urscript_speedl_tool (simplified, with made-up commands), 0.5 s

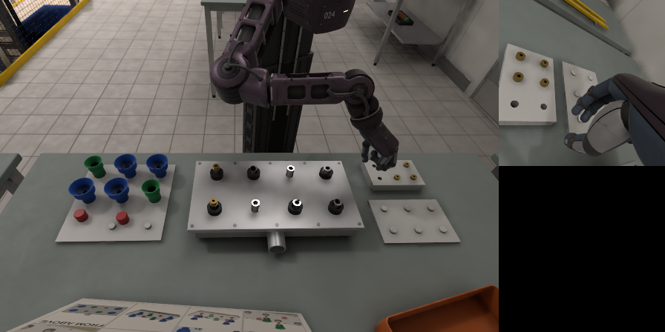R 316 484 462, 0 100 -1, 83 0 -55, 22, tips 12 22 105, 20 57 106, 5 57 105, -8 34 56, -18 32 50. Base. Camera 583, 2 74 67, 100 -3 0

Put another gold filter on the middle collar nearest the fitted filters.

speedl(in_tool([0.094, 0.125, 0.070, 0.00, 0.02, 0.00]), a=5)
rq_move(185)
set_thumb([0.000, 0.000, 0.000])
set_index([0.000, 0.000, 0.000])
set_middle([0.000, 0.000, 0.000])
set_ring([0.000, 0.000, 0.000])
set_little([0.000, 0.000, 0.000])
set_base([0.000, 0.000, 0.000])
